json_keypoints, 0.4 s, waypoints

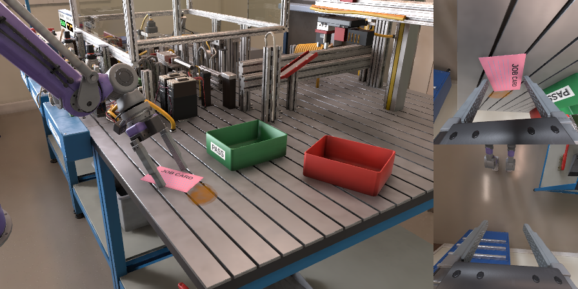R 445 87 311, 0 0 -100, 0 100 0, 80. L -21 601 15, 46 28 -84, -52 85 0, 80. Camera 727 290 451, -79 46 -41, 51 86 -1
{"right": {"points": [445.2, 87.3, 430.7, 445.3, 37.3, 310.7, 445.3, 137.3, 310.7]}, "left": {"points": [-75.5, 567.8, 116.5, -46.9, 644.0, 15.1, 5.4, 558.7, 15.1]}}

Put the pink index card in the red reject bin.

{"right": {"points": [445.0, 87.2, 430.8, 445.2, 37.3, 310.8, 445.1, 137.3, 310.8]}, "left": {"points": [-75.2, 567.8, 116.2, -46.0, 642.7, 14.8, 4.6, 560.0, 14.6]}}
